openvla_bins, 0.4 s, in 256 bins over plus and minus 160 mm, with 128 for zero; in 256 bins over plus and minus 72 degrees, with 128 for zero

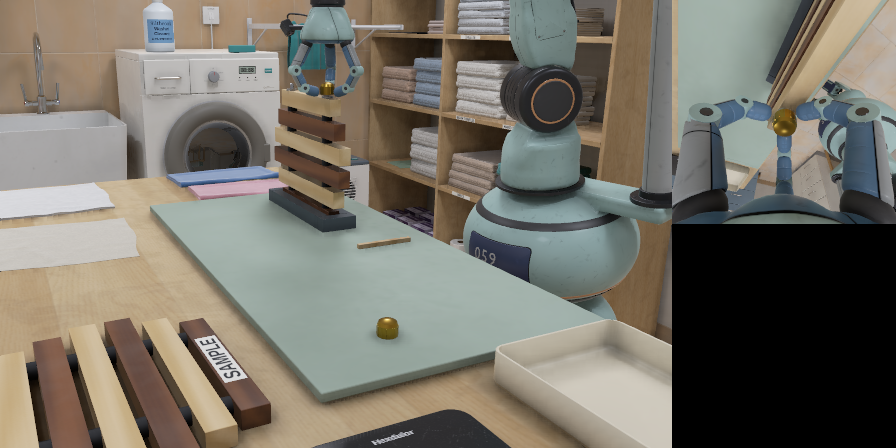R -15 -226 1196, -1 96 28, 91 -11 40, 31, tips 0 -24 132, 20 12 133, -20 12 132. Base. Camera 363, 1 -96 -28

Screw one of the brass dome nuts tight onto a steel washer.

128 127 128 129 47 105 56 128 128 128 128 128 128 128 128 128 128 128 128
